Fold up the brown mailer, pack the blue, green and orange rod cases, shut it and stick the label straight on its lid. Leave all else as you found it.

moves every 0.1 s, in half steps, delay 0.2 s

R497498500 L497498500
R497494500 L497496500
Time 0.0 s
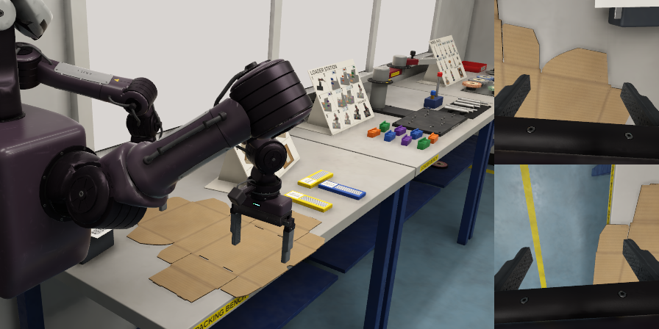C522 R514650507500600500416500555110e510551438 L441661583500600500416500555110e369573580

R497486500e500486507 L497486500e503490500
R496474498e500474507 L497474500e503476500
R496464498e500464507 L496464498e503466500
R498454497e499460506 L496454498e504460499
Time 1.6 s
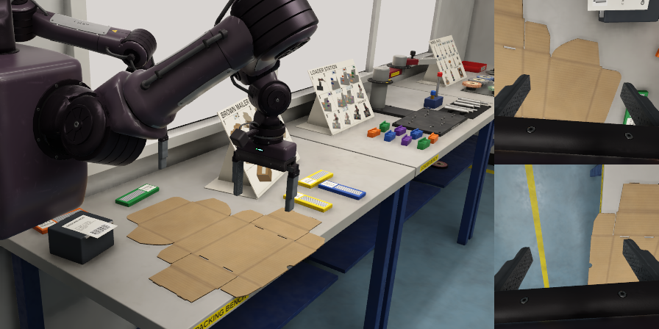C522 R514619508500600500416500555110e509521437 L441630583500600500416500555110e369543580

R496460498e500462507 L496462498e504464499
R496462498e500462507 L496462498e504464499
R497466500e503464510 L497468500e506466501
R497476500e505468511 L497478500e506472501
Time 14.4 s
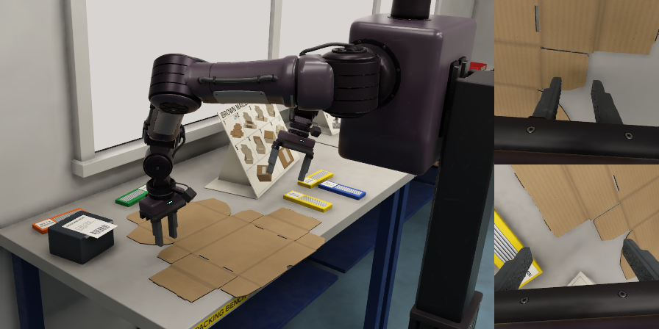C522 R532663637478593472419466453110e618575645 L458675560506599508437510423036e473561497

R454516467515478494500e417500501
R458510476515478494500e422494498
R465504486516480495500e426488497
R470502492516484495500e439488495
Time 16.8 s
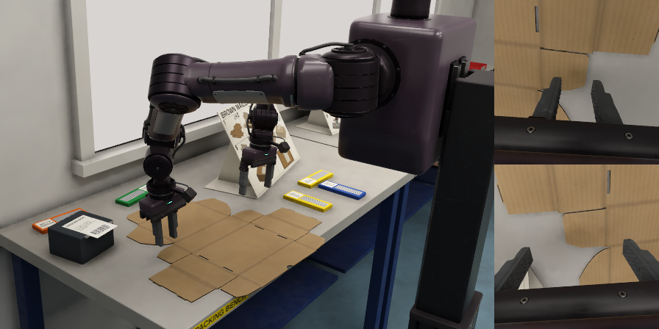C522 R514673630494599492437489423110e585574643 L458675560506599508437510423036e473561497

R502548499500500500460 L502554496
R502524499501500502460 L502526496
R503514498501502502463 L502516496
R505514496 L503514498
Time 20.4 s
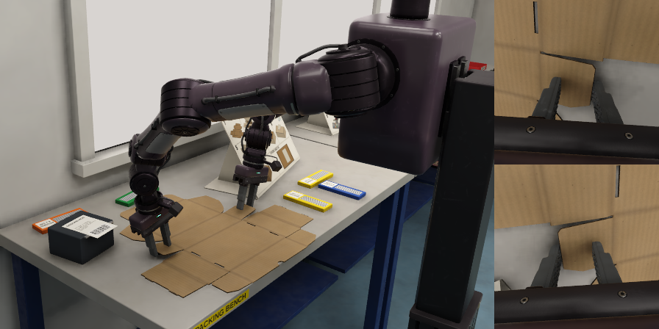C522 R506682632485597482439476425037e582579640 L454682568515597518439523424037e476570501

R471454460 L532456534
R468464456498500501500e470488492 L536464538503500498500e503482520
R466472453494500505500 L539472543508500494500
R465482452487500509500 L541482542513500491500
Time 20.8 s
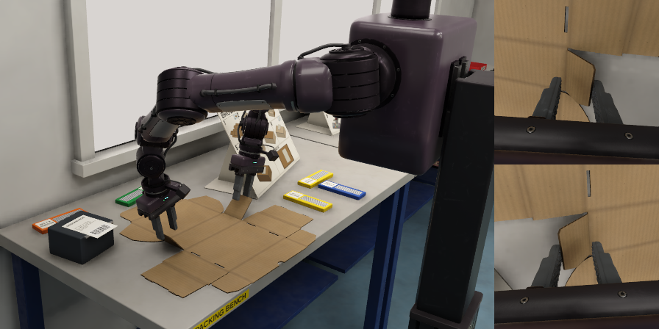C522 R501674626485597481439476425036e580575640 L459673574515597519439524425036e475565502

R467496452484500512500 L539496540515500489500
R467508455485500513500 L537506540513500488500
R471520457487500512500 L534520537515500487500
R474528464487500512500 L529530533516500488500
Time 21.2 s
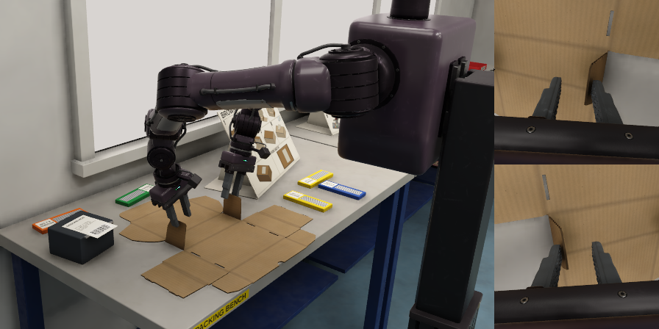C522 R493671616478594472441465427036e578578638 L467671583522594527441535427036e476568503

R480534473485500511500 L524536522515500489500
R486536478487500512500 L516534515515500489500
R492532486490500510500 L511530509511500492500
R499524491492500506500 L508524504508500494500
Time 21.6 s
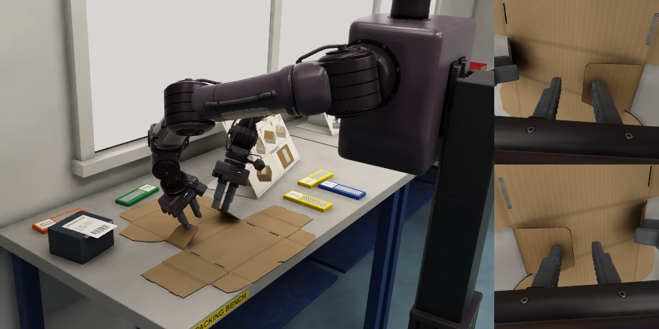C522 R487679609469587461445451432036e577585635 L473679591531587538445549433036e479577505

R499510496495500504500 L504512499505500496500
hold
R502506496
hold
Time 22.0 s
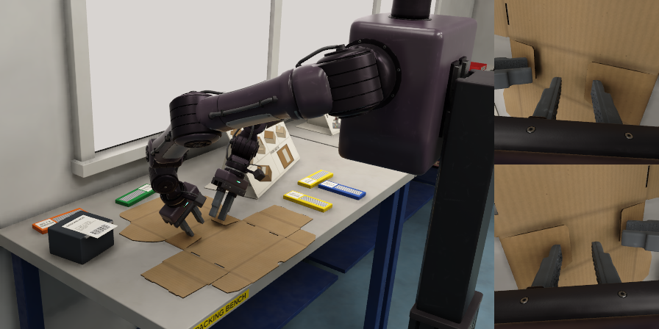C522 R487682608466584458447446434036e576587634 L474682591534584542447554435036e481580506

R505500496 L504500495
R515468494502500499500e515482517 L508468484498500501500
R532436494505500496500e534466532 L512436466495500504500e467452452
R560438498510500493500e548466535 L514438438491500509500e466446440
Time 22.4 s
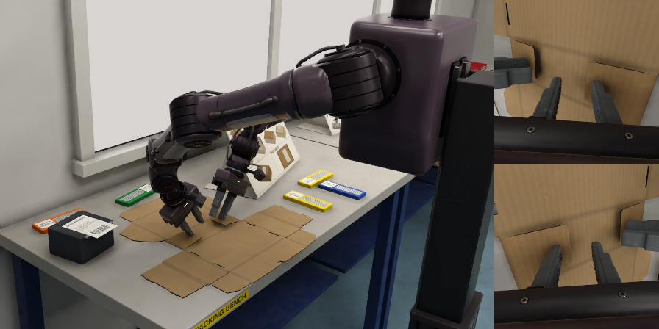C522 R488680608467585458447447434036e578585635 L474680590534585541446553434036e479578503

R588466498515500489500e551474529 L518466410485500511500
R599490500517500485500 L520490401484500512500
R598504498517500485500 L518504403482500513500
R594512493517500485500 L523512406482500513500
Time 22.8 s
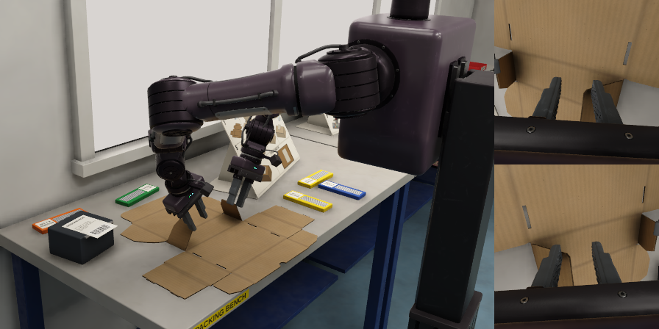C522 R505671608473591468443458429036e591579643 L478671573526591533443542430036e472568487

R595516490517498485500 L530516409482500513500e497488462
R597518486517498485500 L534518408482500513500e498488464
R597518484515500487500 L536516407484500512500e500492466
R595518485516500488500 L536516407482500513500
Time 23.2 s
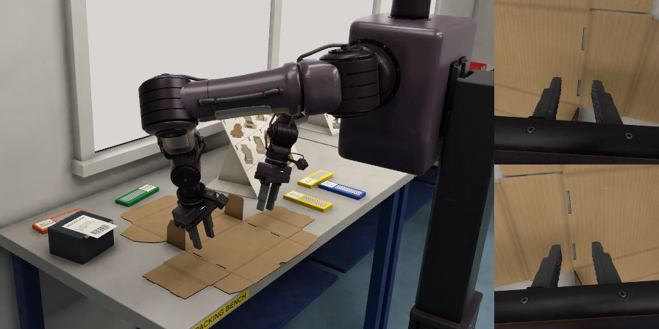C522 R526674606484597480440474425036e601577645 L483674553516597520439526425036e472565476

R593520484516500488500 L537520411483500515500
R582536477512500489500 L542538425489500508500
R564546473507500492500e506514495 L541548441494500505500
R536538481 L525538467
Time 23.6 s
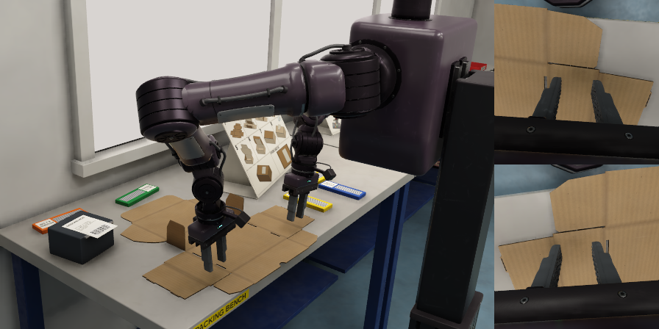C522 R546680602492599491438488423036e608578644 L492680534508599510438512423036e472566469

R510522493 L509522491
R502514499 L502514499
R499512498 L503512500
R498506494 L505506504
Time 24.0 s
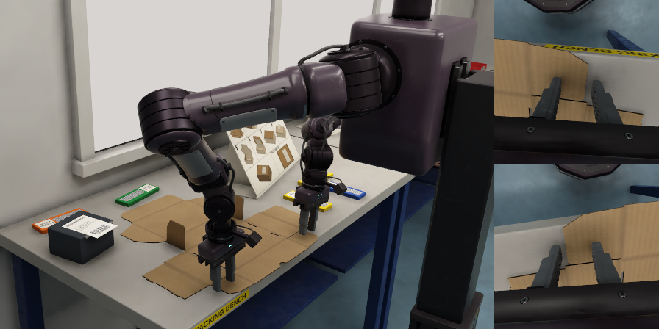C522 R550686600494599492438490422036e608580644 L495686530507599508438511423036e473570468

R497502492 L506500505
R495502489 L508500507e499500518
R492500486 L508500507
R495498489 L505498506
